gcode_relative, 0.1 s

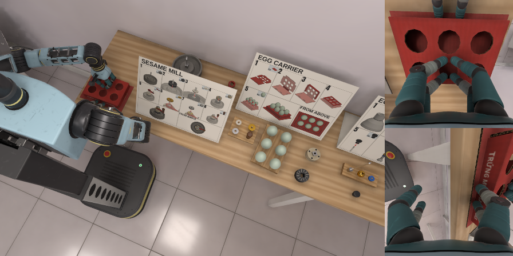R 225 31 -15, 57 -4 -82, 82 -6 58, 97, tips 18 -57 131, 19 57 131, -19 57 131, -19 -57 131. L 369 26 47, -7 0 -100, 2 100 0, 4, tips 19 10 132, 19 -10 132, -19 -10 131, -19 10 131. Base. Camera -103 -567 1235, 31 10 -95, 32 -95 0

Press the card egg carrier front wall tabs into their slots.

T1 G91 G1 X-1.8 Y0.3 Z4.1 A-0.2 B0.4 C0.2 S74.6
T1 M100 (thumb) 0.0 1.3 0.2
T1 M100 (index) 0.0 -1.3 0.0
T2 G91 G1 X0.4 Y0.0 Z-0.2 A0.0 B0.0 C0.0 S11.9
